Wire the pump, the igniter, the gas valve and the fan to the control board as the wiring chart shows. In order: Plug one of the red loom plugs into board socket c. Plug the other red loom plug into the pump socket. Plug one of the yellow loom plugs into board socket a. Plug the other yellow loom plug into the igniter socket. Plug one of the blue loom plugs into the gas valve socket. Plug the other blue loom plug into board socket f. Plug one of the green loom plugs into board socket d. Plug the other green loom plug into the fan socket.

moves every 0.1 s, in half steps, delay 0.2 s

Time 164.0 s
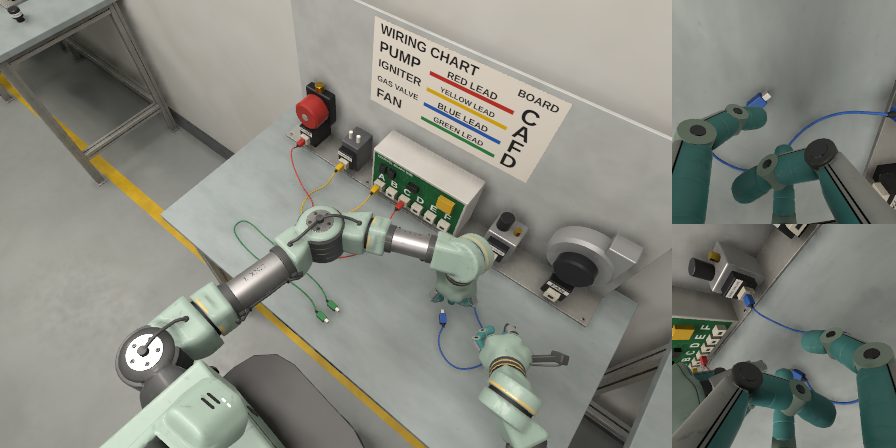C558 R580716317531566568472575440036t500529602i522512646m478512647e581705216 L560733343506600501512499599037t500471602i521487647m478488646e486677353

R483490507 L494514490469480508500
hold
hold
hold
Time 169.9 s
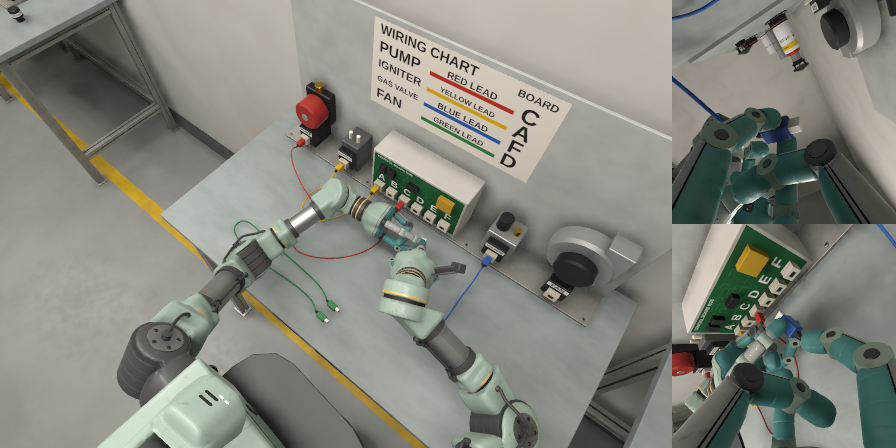C558 R540708358527564572473577442036t500529602i522512646m478512647e565699268 L543720372582503443557501582023t500471602i513496649m486495650e438727364

R509520516506502500500
R519542536511502500500
R525556550513502501500
R524554553 L499498498
R517536536
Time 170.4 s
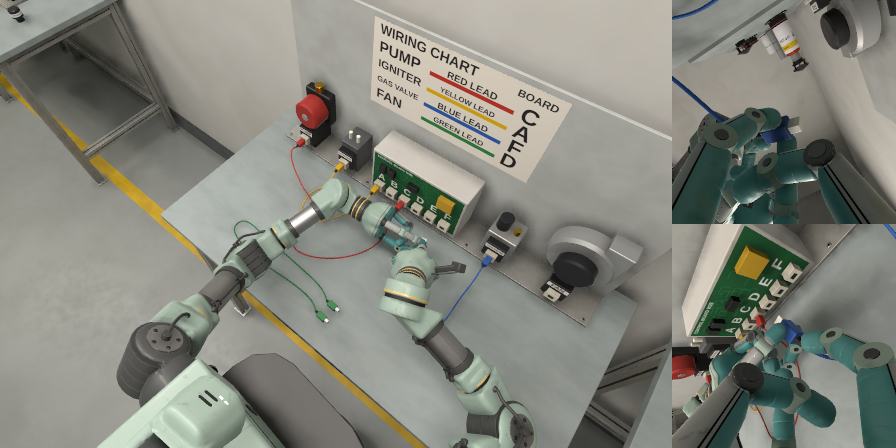C558 R541711361528562573472578444036t500529602i522512646m478512647e564702268 L543720372582503443557501582023t500471602i513496649m486495650e438727364

R508518520
hold
hold
hold
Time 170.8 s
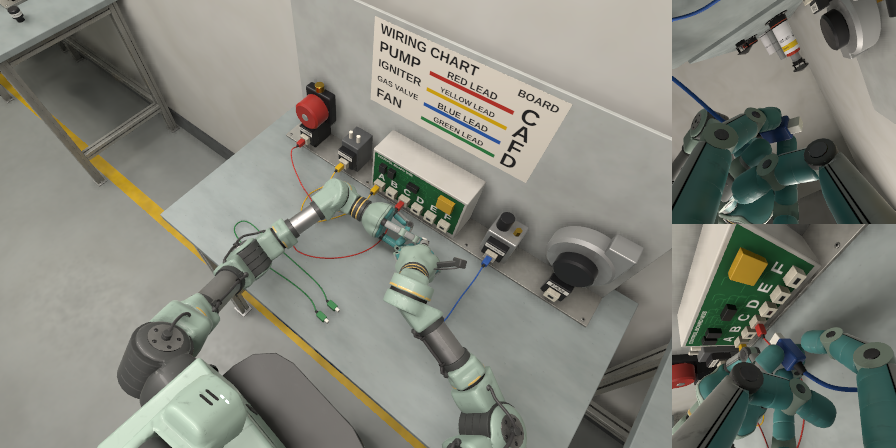C558 R544717368528560575472580447036t500529602i522512646m478512647e562707268 L543720372582503443557501582023t500471602i513496649m486495650e438727364

hold
hold
Ri493496501m508495500
Ri489494498m511494497
Ri489494497m512494497
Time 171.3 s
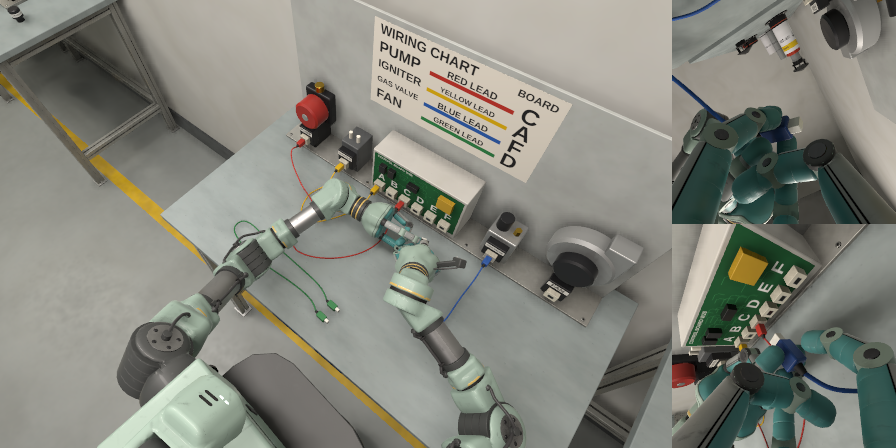C558 R544717368528560575472580447036t500529602i522512646m478512647e562707268 L543720372582503443557501582023t500471602i513496649m486495650e438727364

Ri487493495m512493495
Ri487493494m513493494
Ri487494493m513494493
Rm513496494
